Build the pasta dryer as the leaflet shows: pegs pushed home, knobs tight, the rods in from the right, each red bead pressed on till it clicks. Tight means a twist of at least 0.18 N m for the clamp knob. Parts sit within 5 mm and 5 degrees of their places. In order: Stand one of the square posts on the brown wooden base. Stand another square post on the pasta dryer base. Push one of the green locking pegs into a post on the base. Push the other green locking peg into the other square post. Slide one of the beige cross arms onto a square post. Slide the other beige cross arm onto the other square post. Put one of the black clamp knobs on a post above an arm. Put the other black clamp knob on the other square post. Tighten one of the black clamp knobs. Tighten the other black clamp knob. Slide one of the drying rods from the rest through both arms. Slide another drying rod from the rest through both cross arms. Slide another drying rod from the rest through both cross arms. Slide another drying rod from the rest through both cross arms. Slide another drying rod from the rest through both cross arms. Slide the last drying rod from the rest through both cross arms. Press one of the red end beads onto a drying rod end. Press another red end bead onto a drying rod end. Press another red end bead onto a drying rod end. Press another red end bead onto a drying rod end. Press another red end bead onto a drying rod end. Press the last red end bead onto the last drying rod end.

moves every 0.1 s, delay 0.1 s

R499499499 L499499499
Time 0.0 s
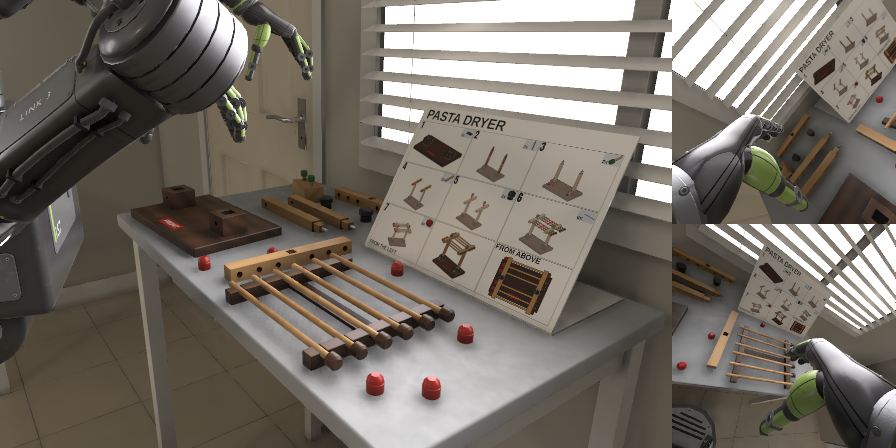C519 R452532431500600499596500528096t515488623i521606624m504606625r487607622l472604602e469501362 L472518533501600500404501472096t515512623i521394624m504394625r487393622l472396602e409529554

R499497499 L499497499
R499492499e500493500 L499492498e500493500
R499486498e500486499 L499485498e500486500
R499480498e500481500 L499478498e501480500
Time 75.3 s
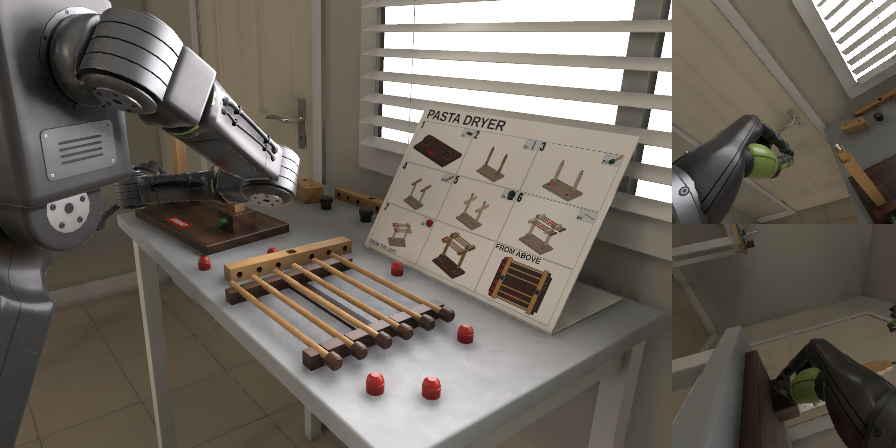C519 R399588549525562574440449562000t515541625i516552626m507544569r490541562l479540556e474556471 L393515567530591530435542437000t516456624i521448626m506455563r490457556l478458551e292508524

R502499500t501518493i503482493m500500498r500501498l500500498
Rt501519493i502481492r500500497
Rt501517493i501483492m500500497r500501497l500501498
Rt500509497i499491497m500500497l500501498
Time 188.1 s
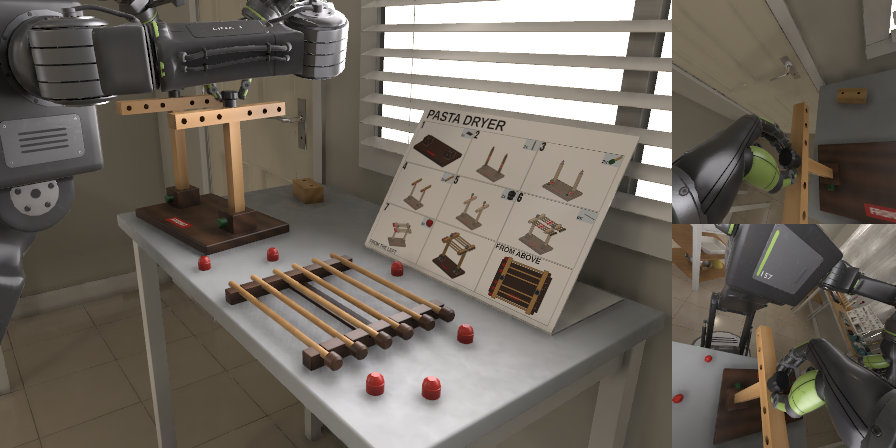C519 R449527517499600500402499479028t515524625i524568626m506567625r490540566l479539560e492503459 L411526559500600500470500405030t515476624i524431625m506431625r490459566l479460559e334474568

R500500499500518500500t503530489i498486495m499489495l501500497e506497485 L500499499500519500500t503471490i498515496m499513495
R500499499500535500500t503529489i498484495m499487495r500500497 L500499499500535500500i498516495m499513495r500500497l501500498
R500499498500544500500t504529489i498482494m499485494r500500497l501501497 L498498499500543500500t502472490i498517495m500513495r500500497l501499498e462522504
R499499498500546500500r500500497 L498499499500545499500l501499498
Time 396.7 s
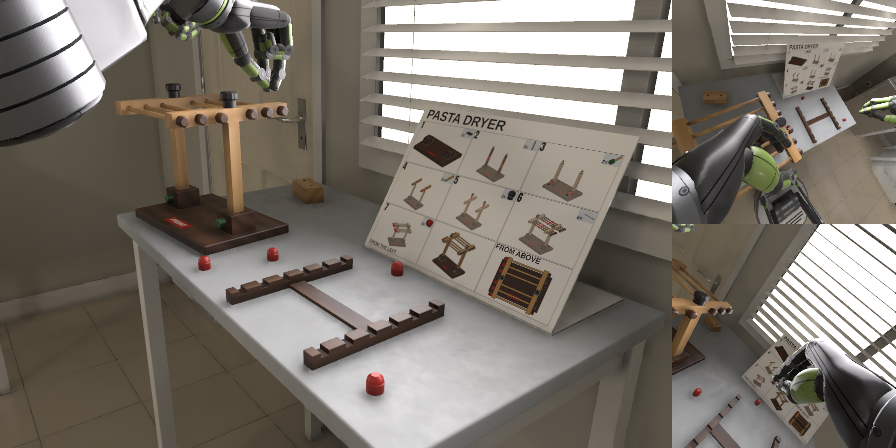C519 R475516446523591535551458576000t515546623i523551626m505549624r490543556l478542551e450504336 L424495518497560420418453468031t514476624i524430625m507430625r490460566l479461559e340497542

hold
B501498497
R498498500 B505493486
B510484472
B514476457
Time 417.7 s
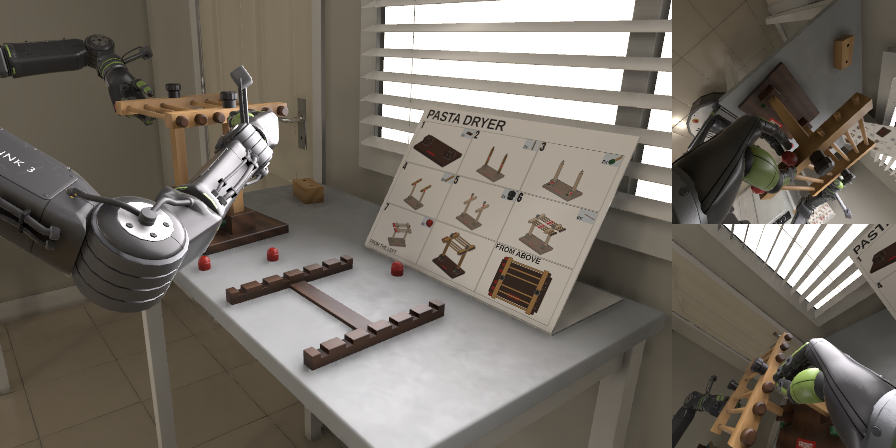C519 R454536497433500574574501567000t515546623i523551626m505549624r490543556l478542551e451550372 L397535562567501425488401488029t515475624i524431625m506431625r490458558l478460552e303516544

L491465508r500503504
L495454504r500503504l501501504
L498449500l501501504
L500448497r500500502l501501504
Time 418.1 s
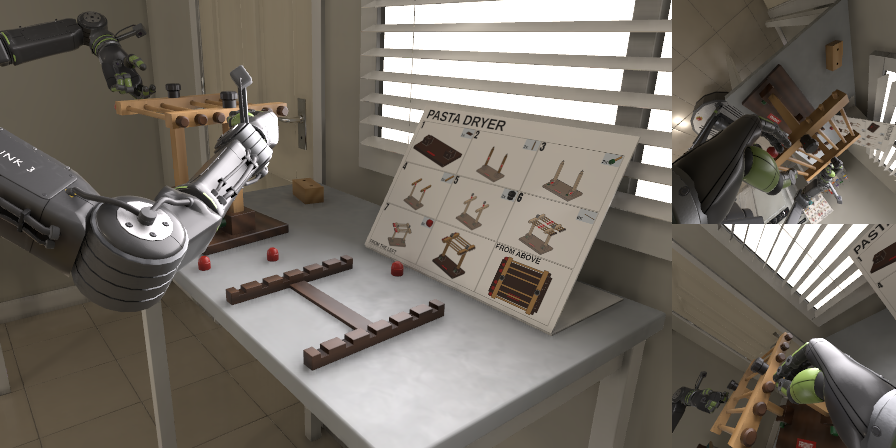C519 R454536497433500574574500567000t515546623i523551626m505549624r490543556l478542551e451550372 L394517565567501425488401488031t515476624i523430625m507430625r490461563l479461558e305511545

L500448498r500500502
L501451498l500500501e516479501
L500455498r500499501
L500466498r500499501
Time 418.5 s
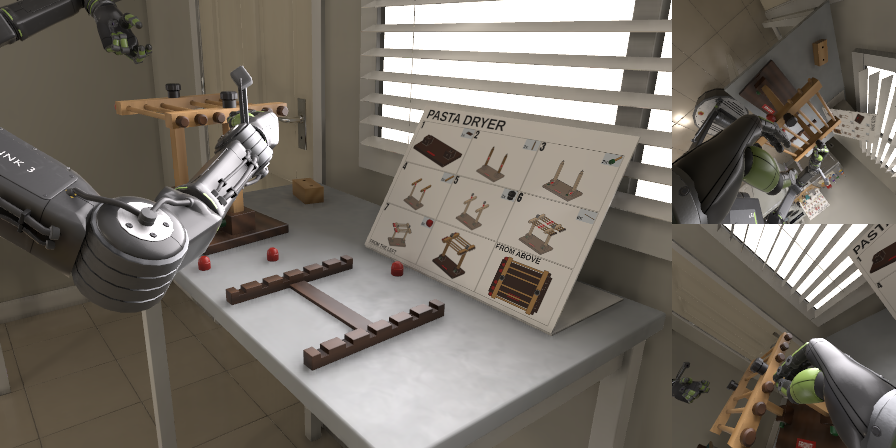C519 R454536497433500574574501567000t515546623i523551626m505549624r490543556l478542551e451550372 L395496565567501425488401488031t515477624i523430625m507430625r490460565l479461560e311502545

L500477498
L500488498
hold
hold
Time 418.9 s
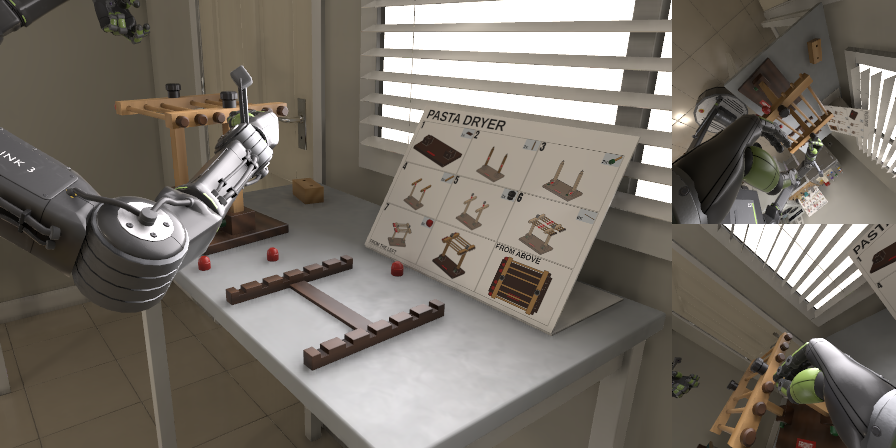C519 R454536497433500574574501567000t515546623i523551626m505549624r490543556l478542551e451550372 L395491565567501425488401488031t515477624i523430625m507430625r490460566l479461560e314500545

hold
B502495496
B506486488
B510476480
B514467472
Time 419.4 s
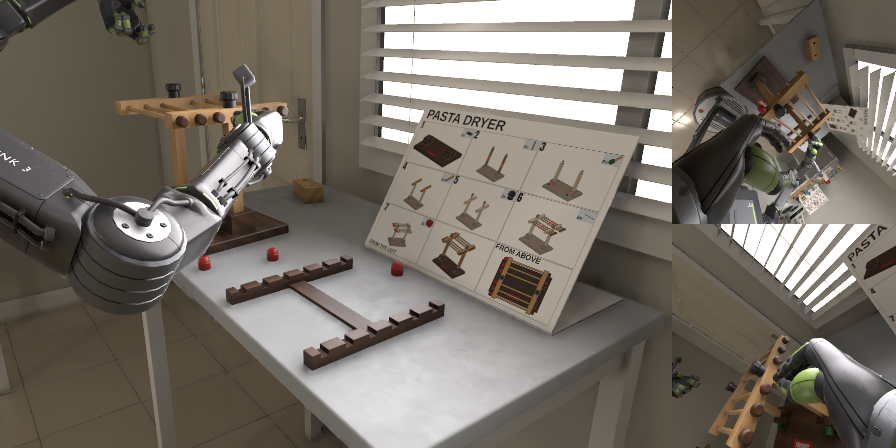C519 R460535491435500576576500565000t515546623i523551626m505549624r490543556l478542551e454551365 L403491561564500423487401489031t515477624i523430625m507430625r490460566l479461560e324500543

B517459464
B519452458
L498498498 B521445454
B523442451
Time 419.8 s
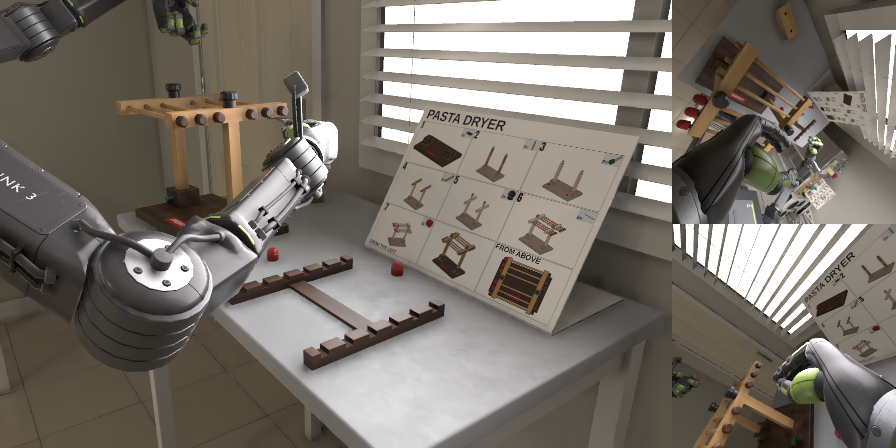C519 R488536464445500584584501555000t515546623i523551626m505549624r490543556l478542551e465551340 L440491539554501416486401490031t515477624i523430625m507430625r490460566l479461560e357500532

B524439448
B524438447
B524438447
B523440449
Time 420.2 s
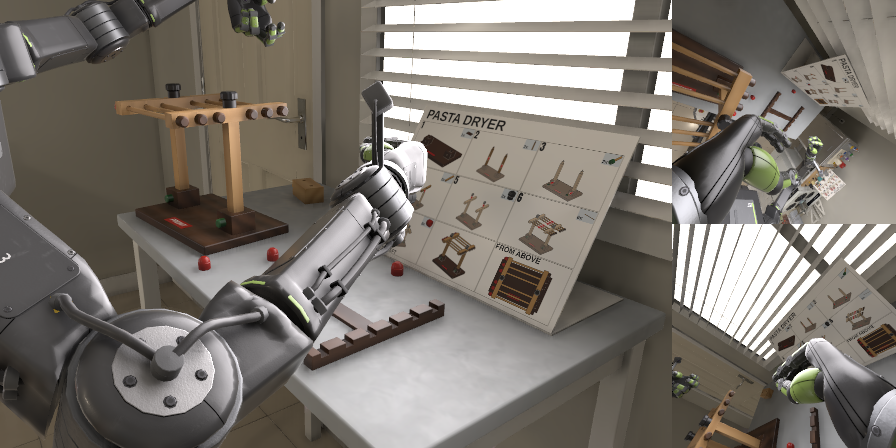C519 R518536423459499591591501541000t515546623i523551626m505549624r490543556l478542551e476550305 L482491506540501408485401493031t515477624i523430625m507430625r490460566l479461560e399500512

B522443452
B520449456
B517457462
B514465469
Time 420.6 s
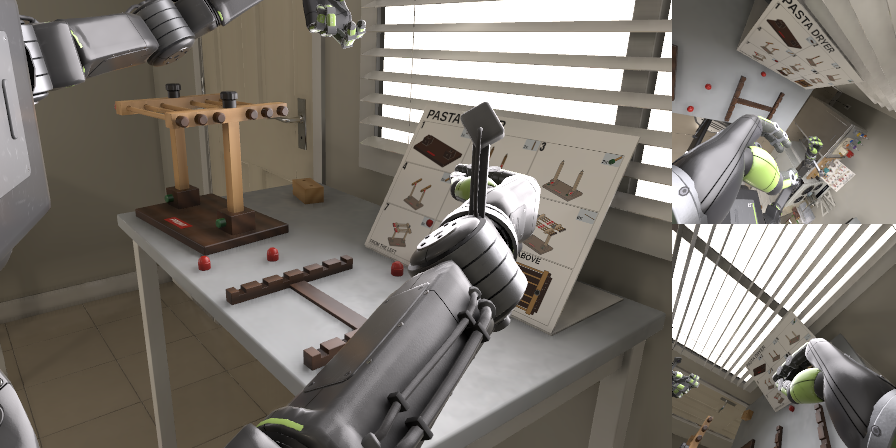C519 R537536385472499596596501528000t515546623i523551626m505549624r490543556l478542551e479550274 L513490472527501404484401494031t515477624i523430625m507430625r490460566l479461560e431500490

B511473477
B508482485
B504492493
hold
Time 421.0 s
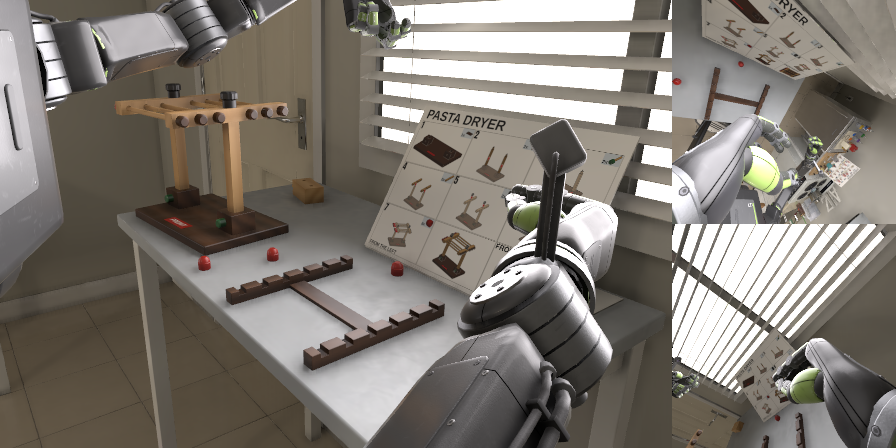C519 R543536370477499597597501523000t515546623i523551626m505549624r490543556l478542551e480550263 L523490458523501403484401495031t515477624i523430625m507430625r490460566l479461560e443500481

hold
hold
hold
hold
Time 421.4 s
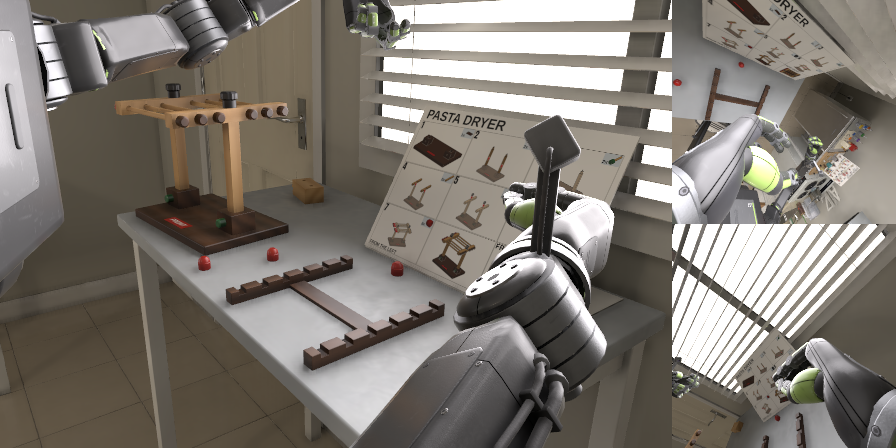C519 R542536372476500597597500524000t515546623i523551626m505549624r490543556l478542551e480550263 L522491460523500403483401496031t515477624i523430625m507430625r490460566l479461560e443500481

hold
hold
hold
hold
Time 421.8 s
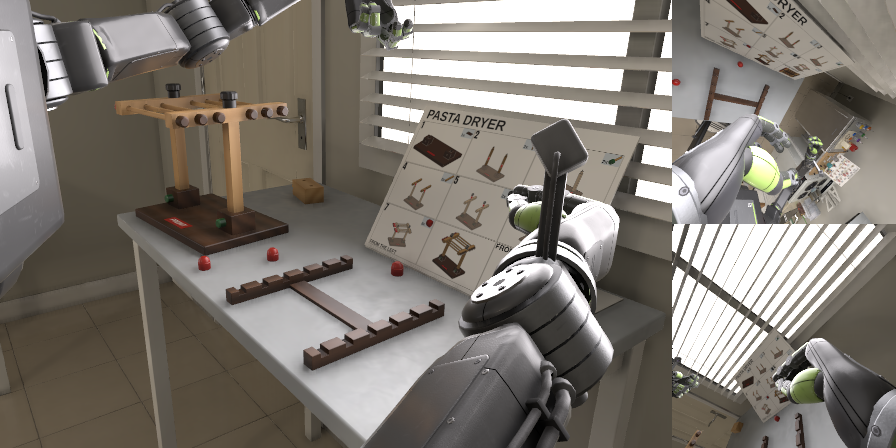C519 R543536372477500597597501523000t515546623i523551626m505549624r490543556l478542551e480550263 L523491459523501403484401496031t515477624i523430625m507430625r490460566l479461560e443500481

L499507500504500501500t500503500i500497500m500497500
L500517500509499503500
L501528502514498505500
L501537504519498507500
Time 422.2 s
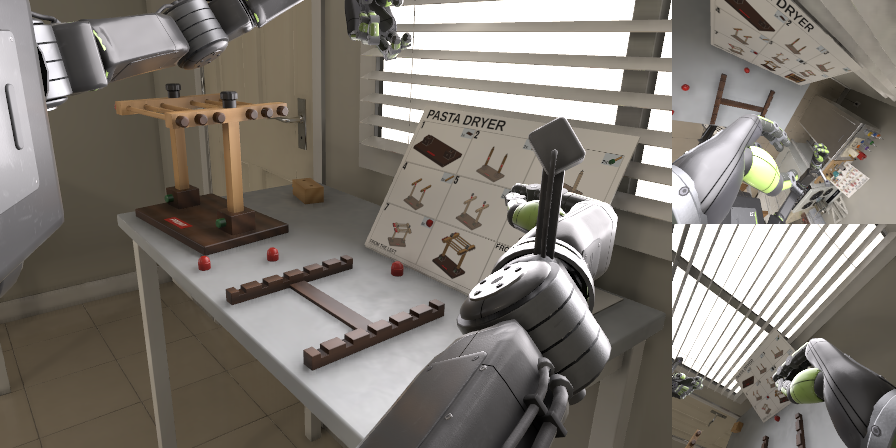C519 R542536372477500597597500523000t515546623i523551626m505549624r490543556l478542551e480550263 L523499461524513404488402483037t514479624i523427625m507427625r490460566l479461560e442501481

L501543504522498508500
L501545504523497508500
L501545504523497507500
L501546504523497508500
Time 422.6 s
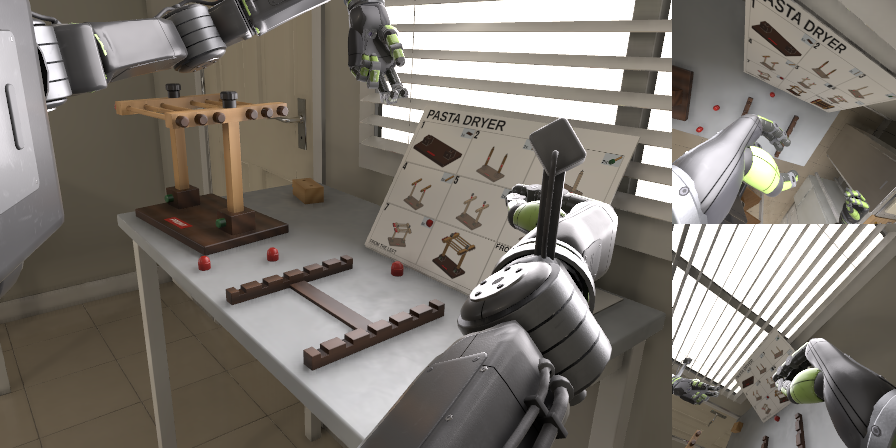C519 R543536372477500597597501523000t515546623i523551626m505549624r490543556l478542551e480550263 L525520464524547415500412452037t514479624i523427625m507427625r490460566l479461560e441503482

L501547504523497508500e504501499
L502546503523497508500
L502547504524497508500
L502548503524498508500
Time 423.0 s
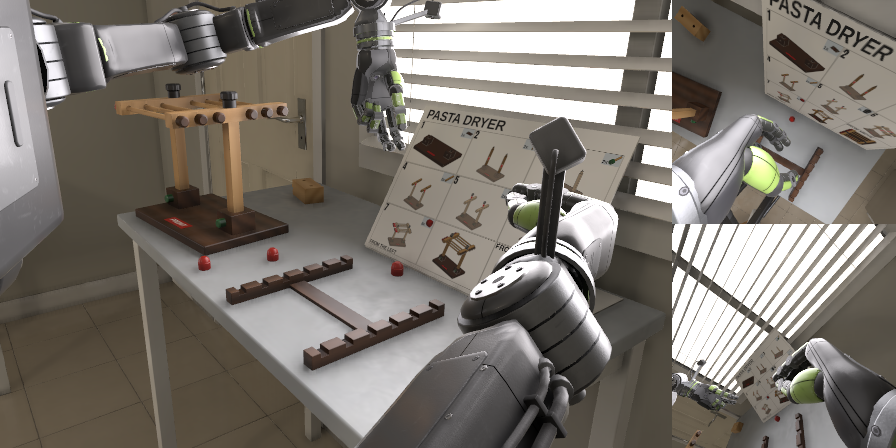C519 R542536372477500597597501523000t515546623i523551626m505549624r490543556l478542551e480550263 L526542467519576438513435425037t514479624i523427625m507427625r490460566l479461560e443504481

L503547502523498508500
L503548502523497508500
L503549502523497508500
L502548503523497508500e527512483
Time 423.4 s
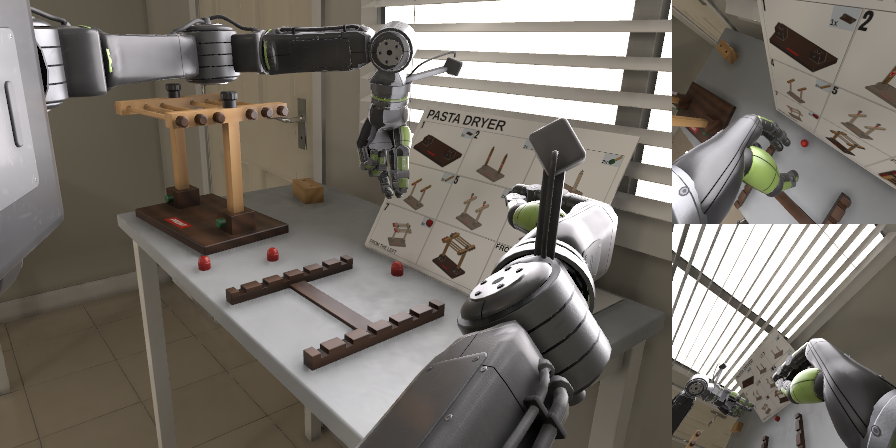C519 R543536372477500597597501523000t515546623i523551626m505549624r490543556l478542551e480550263 L527565470510594468522466408037t514479624i523427625m507427625r490460566l479461560e452509477

L502545503522497507500e527513481
L502541502520498506500e527515479
L501531501515498505500
L500520500510499503500
